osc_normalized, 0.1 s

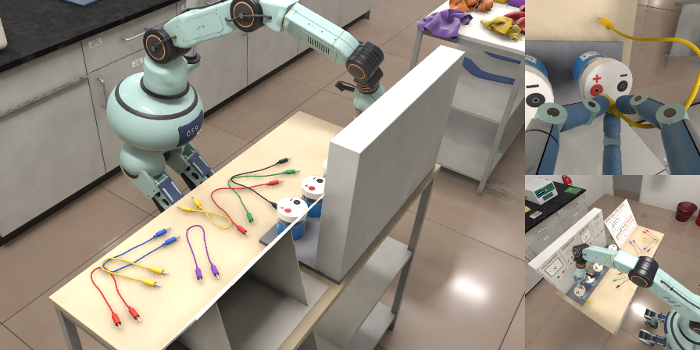R 649 50 152, 6 45 -89, 54 74 41, 8, tips 0 -12 146, 11 6 145, -10 5 145. Base. Camera 1004 -1303 984, -37 70 -61, 88 48 2

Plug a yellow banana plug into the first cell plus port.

[0.000, -0.001, -0.004, -0.002, 0.048, 0.000, 1.00, 0.000, 0.000, 0.000, 0.000, 0.000, 0.000, 0.000, 0.000, 0.000, 0.000, 0.000, 0.000]
